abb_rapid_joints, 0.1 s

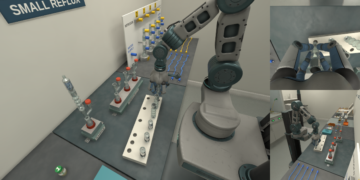R joints 85 -89 5 135 0 39 -41, 343 -147 102, 0 0 -100, 70 71 0, 21, tips 0 -19 156, 20 0 157, 0 21 157, -20 0 156. Torso joints 592. Base. Camera 193 390 604, 38 -65 -66, -89 -45 -7
MoveAbsJ [85.0,-89.0,5.1,135.5,-0.1,39.3,-41.4], vmax, fine, tool0;
g_MoveTo 21.2;
Set_thumb [0.0,-19.4,156.5];
Set_index [20.2,0.0,156.6];
Set_middle [0.0,20.8,156.7];
Set_ring [-20.1,0.0,156.4];
Set_torso [592.4];
Set_base [0.0,0.0,0.0];

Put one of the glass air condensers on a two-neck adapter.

MoveAbsJ [83.3,-83.9,3.0,127.9,-0.1,49.0,-44.7], vmax, fine, tool0;
g_MoveTo 6.2;
Set_thumb [0.0,-11.4,153.1];
Set_index [7.2,0.0,150.1];
Set_middle [0.0,6.8,150.1];
Set_ring [-7.3,0.0,150.3];
